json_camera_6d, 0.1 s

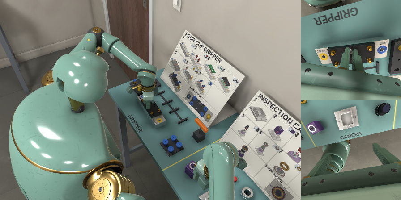R 185 294 863, -1 68 73, 50 64 -59, 110. L -11 25 1299, 1 68 73, -8 -73 68, 8. Base. Camera 1828, 0 -68 -73
{"right": {"position": [0.185, 0.294, 0.863], "rotation": [0.866, -0.357, 0.350, 0.499, 0.636, -0.588], "gripper": 0.110}, "left": {"position": [-0.011, 0.025, 1.299], "rotation": [-0.996, 0.068, -0.049, -0.083, -0.731, 0.677], "gripper": 0.008}, "base": [0.000, 0.000, 0.000]}

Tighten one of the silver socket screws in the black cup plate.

{"right": {"position": [0.185, 0.294, 0.863], "rotation": [0.866, -0.357, 0.350, 0.499, 0.636, -0.588], "gripper": 0.110}, "left": {"position": [-0.012, 0.025, 1.298], "rotation": [-0.912, -0.300, 0.280, 0.410, -0.673, 0.615], "gripper": 0.000}, "base": [0.000, 0.000, 0.000]}
